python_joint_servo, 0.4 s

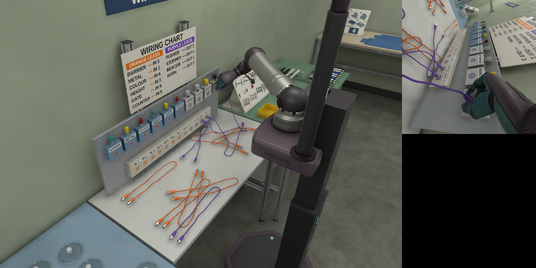R joints 36 82 -34 41 -88 -88 16, 630 -365 238, 60 1 -80, 18 97 16, 10, tips 14 29 125, 16 65 126, 6 43 73, -10 40 63, -21 40 57. Torso joints 931. Base. Camera -253 1022 1055, 49 -66 -58, -80 -59 0
arm.servo_j([0.634, 1.426, -0.596, 0.719, -1.536, -1.542, 0.285])
arm.gripper.move(0.010)
arm.move_thumb(0.014, 0.029, 0.125)
arm.move_index(0.016, 0.065, 0.126)
arm.move_middle(0.006, 0.043, 0.073)
arm.move_ring(-0.010, 0.040, 0.063)
arm.move_little(-0.021, 0.040, 0.057)
torso.move(0.931)
base.move(0.000, 0.000, 0.000)

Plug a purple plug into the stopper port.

arm.servo_j([0.617, 1.298, -0.626, 0.954, -1.563, -1.603, 0.166])
arm.gripper.move(0.009)
arm.move_index(0.015, 0.064, 0.126)
arm.move_middle(0.006, 0.043, 0.074)
arm.move_ring(-0.010, 0.041, 0.066)
arm.move_little(-0.021, 0.039, 0.059)
